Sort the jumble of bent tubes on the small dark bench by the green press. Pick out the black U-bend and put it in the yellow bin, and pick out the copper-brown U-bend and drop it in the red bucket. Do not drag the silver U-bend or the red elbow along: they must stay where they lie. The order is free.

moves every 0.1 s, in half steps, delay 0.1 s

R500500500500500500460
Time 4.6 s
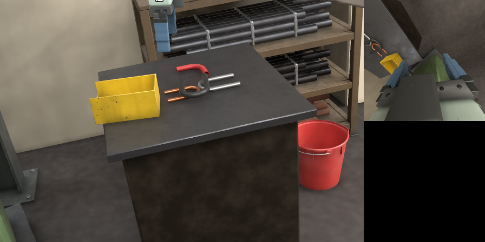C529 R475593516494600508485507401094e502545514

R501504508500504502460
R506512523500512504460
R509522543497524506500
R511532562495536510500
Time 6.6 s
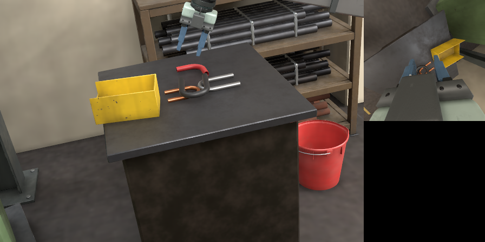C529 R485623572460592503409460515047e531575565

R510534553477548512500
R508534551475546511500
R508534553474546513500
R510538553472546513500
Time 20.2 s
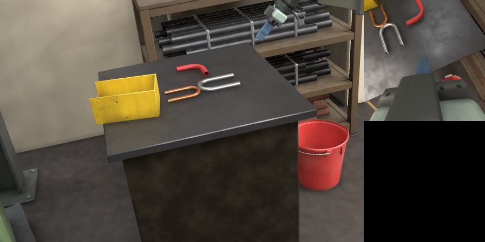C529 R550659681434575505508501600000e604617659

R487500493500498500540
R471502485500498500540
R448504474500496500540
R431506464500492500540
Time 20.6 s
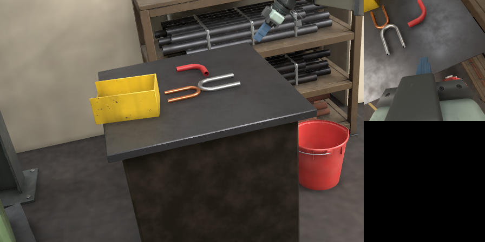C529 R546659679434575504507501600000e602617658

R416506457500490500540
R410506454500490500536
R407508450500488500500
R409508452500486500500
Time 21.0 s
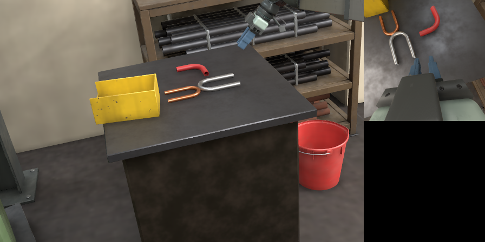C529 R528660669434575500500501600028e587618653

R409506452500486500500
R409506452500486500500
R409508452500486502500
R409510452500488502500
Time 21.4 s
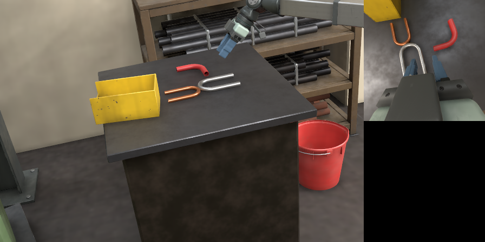C529 R509662659435576493490500599041e568619648

R409510452500488502500
R407510450500488500500
R416508457500490500500
R430508462500494502500
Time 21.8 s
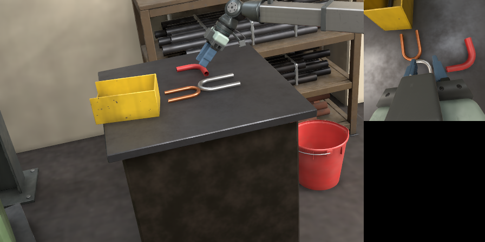C529 R490664648435575487481500598041e550621643

R449508472500496502500
R466506482
R485502494
hold
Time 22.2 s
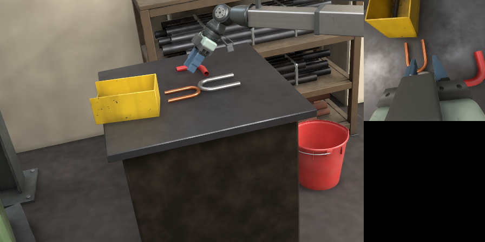C529 R480665643435575486479500598041e539623639

hold
R488512497
R474526495
R459546491
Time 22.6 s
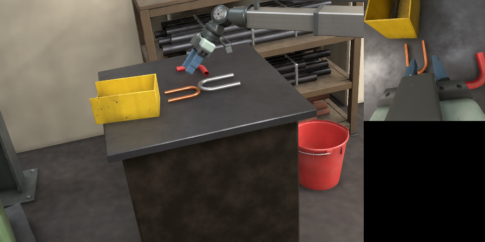C529 R478667643435575486479500598041e538623638

R455558491
R463558492
R482548496500500500460
R492538497
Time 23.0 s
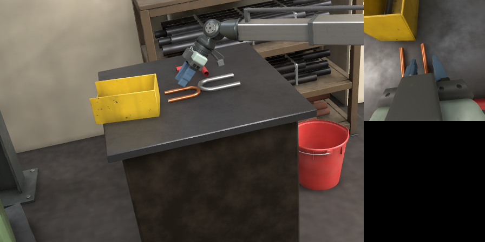C529 R470678641435575486479500598041e530633637

R496528500
R500518500
hold
hold
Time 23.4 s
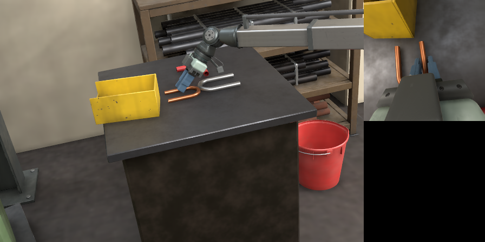C529 R469684641435575486479500598017e528639637

hold
R498486500
R496472500
R494456499
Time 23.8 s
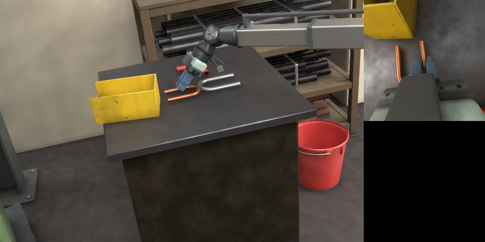C529 R469682641435575486479500598014e529638637

R496444500
R496428500
R498426498
R498440498
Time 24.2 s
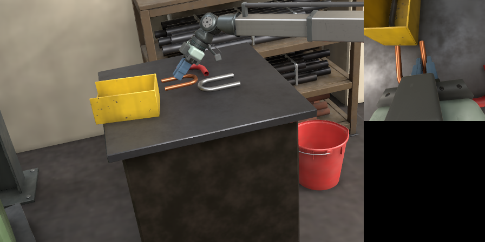C529 R468669641435575486479500598014e528628637

R500462500
R500482500
R500492500
hold
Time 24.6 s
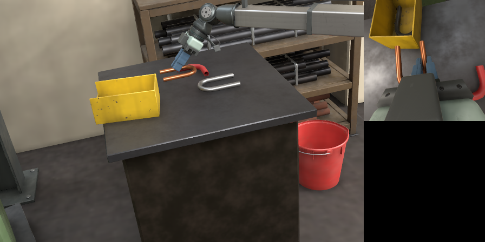C529 R468662641435575486479500598014e528620637

hold
R511500507
R528500517
R549498531
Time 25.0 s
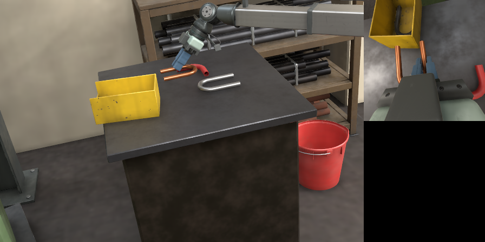C529 R470662642435575486479500598014e528620637

R564498541500504500500
R579496551498508500500
R590498558498510500500
R592498560498512500500
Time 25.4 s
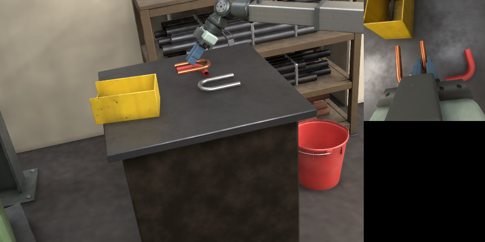C529 R484662651434574488483501598014e541619643

R596498563498514500500
R596496563498514500500
R596498563498514498500
R592498562498514498500
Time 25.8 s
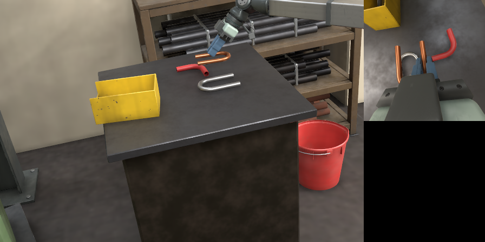C529 R504661664433574493492502600014e560619652

R594498563498516500500
R596498563500518500500
R594498563500518500500
R594498563500518500500
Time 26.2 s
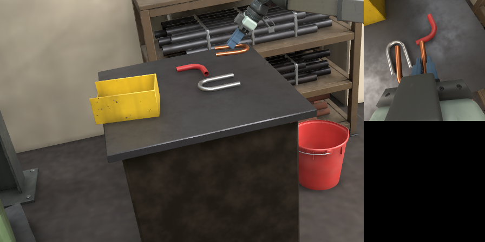C529 R524661678433575501504503600014e578619659

R594502563500518500500
R594506563500520500500
R594508565500520500500
R592512562502520498500
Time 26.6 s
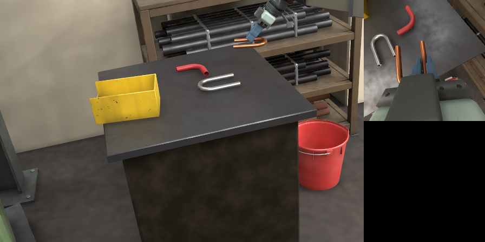C529 R544662691434574510518503598014e596619666

R594516563502520498500
R594522563502522500500
R592524562502522500500
R590532558502520498500
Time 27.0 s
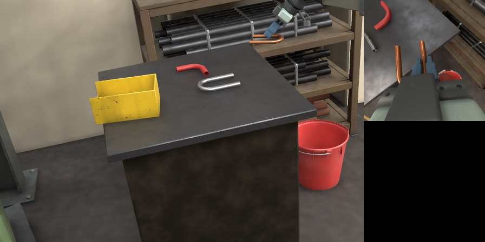C529 R564666705436574521532502595014e613622672

R590538560502522498500
R588544558502522498500
R584548555502522498500
R582558555502522498500
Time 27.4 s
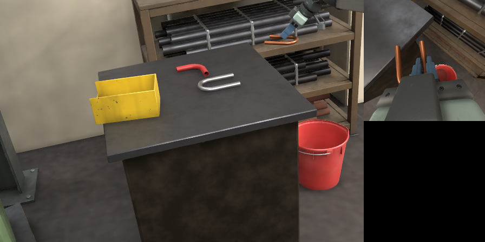C529 R583674717441575531547500589014e627629677

R579564553502522498500
R573570548500522498500
R571576546500522498500
R564582541502520498500
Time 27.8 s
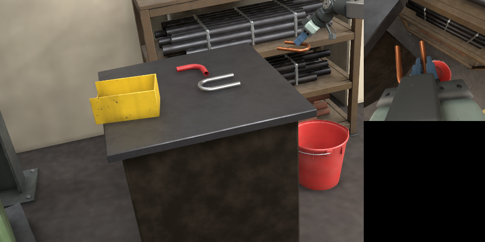C529 R599688728448575541560498580014e638641682

R560588539502520498500
R555592534500520498500
R549594530496520498500
R544600525491520493500
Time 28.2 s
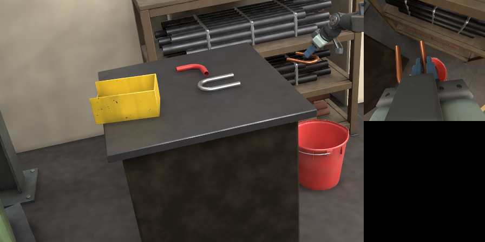C529 R611707736455575549571497570014e646657685

R540604522485518488500
R534608518481518486500
R531612513477518485500
R527612509475516485500
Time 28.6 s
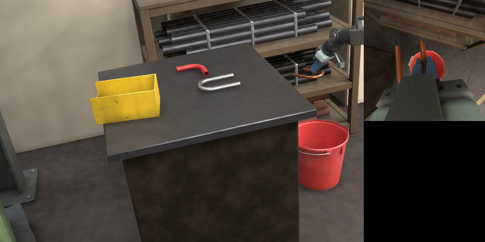C529 R619730741468583545580498560014e647673691

R523610507475516485500
R518614502475514485500
R512610499475514487500
R510614497473514487500
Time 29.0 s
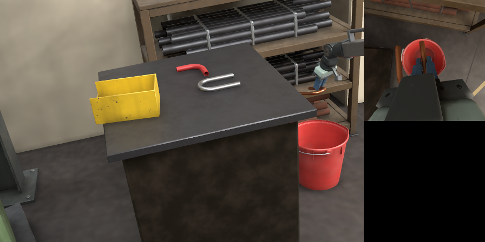C529 R623751742480592535585499552014e643689700

R508608497475512489500
R506604497481512492500
R502592496485510494500
R500568498490506495500
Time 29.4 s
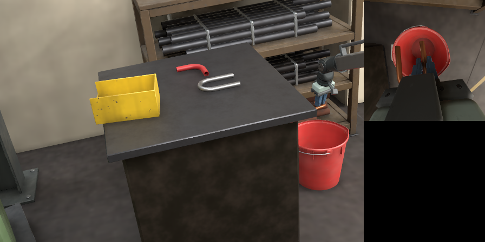C529 R625777741491598519590500543014e639708709

R500542500
R500520498
hold
R500498500
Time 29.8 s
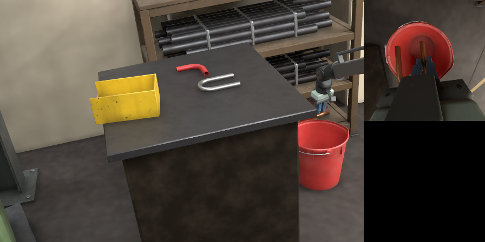C529 R625785741493598516591499542014e638717711

hold
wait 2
R500512500
R500530500
R500552500
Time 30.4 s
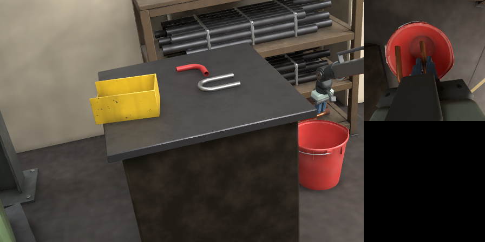C529 R625786741493598516591499542014e638718711

R500570500
R500586500
R500592500
R500598500
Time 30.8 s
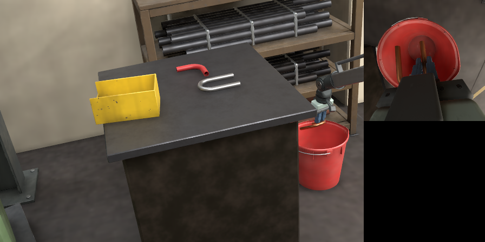C529 R625800741493598516591499542014e637731712

R500598500
R500584500
R500574500500500502527
R500552500
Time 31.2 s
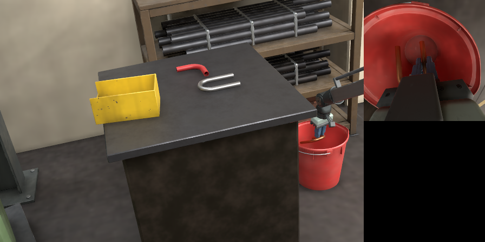C529 R625820741493598516591499542014e637750713

R502536500
R500516500
R500504500
hold
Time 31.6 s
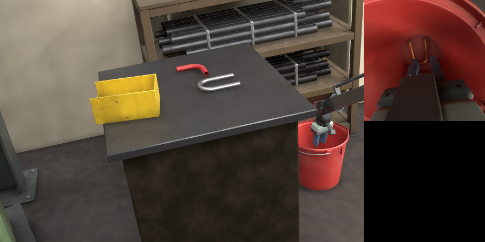C529 R625828741492598516591500542037e637757713

hold
R500500500
hold
hold
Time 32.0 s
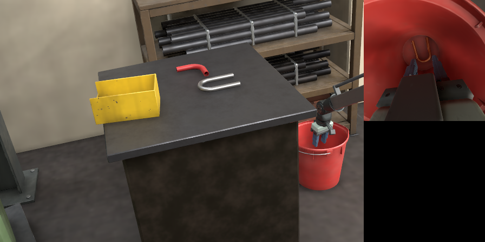C529 R625828741492598516591500542041e637757713

R500482500
R500462500
R500432500
R500412500504500500540
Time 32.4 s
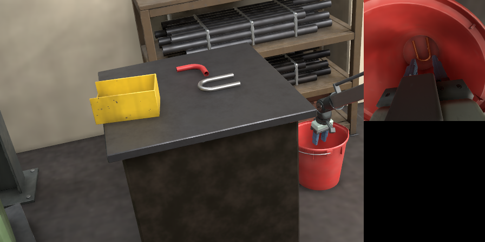C529 R625824741492598516591500542041e638754713

R498394502515500506540
R498390504527500513540
R500382498538500518540
R505386490542500519540
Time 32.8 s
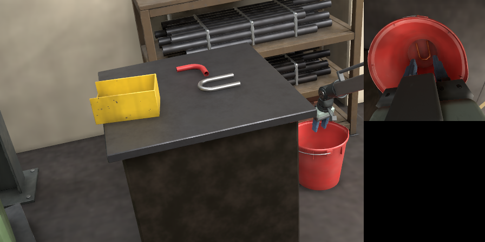C529 R625803742488596526591500542048e640735707

R508396481538500516537
R509408477531500515500
R509432477521500510500
R506458483513500505500
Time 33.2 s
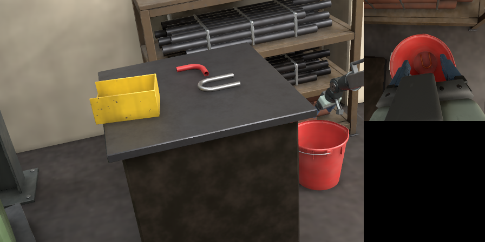C529 R626781738477583550591500542084e648721689

R503482492
hold
hold
hold
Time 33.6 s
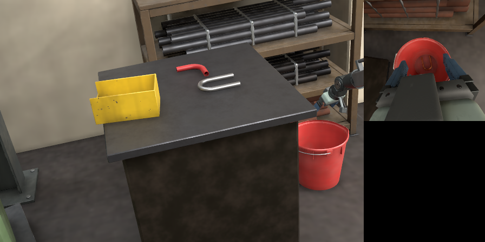C529 R627775736475580555591500542094e650717684

hold
hold
hold
hold
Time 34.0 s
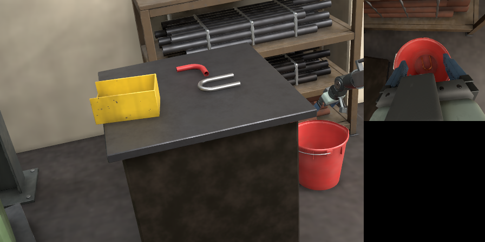C529 R627775736475580555591500542094e650717684

hold
hold
hold
hold
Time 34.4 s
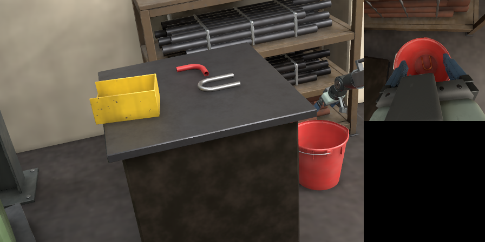C529 R627775736475580555591500542094e650717684

done
